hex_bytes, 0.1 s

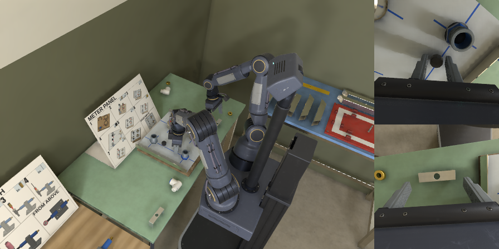R 285 1218 1303, 26 95 -17, -53 0 -85, 102. L 67 1219 1052, 0 100 0, -5 0 -100, 33. Base. Camera 1296, 7 70 71, 99 -10 0

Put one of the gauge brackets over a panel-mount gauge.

80080080080080080012B8008008007FA7FC532B28800800800
